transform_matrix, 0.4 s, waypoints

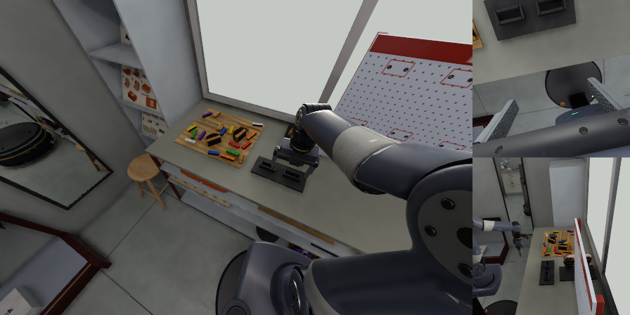R 385 121 302, 0 0 -100, 0 -100 0, 110. Base. Head 22 51. Camera 11 181 770, 59 23 -78, 37 -93 0
matrix: 1.000 0.000 0.000 0.385 0.000 -1.000 0.000 0.121 0.000 0.000 -1.000 0.302; gripper: 0.110
base: 0.000 0.000 0.000
head: 0.376 0.889

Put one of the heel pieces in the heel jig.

matrix: 1.000 0.000 0.000 0.385 0.000 -1.000 -0.001 0.121 0.000 0.001 -1.000 0.302
base: 0.012 0.094 -0.019
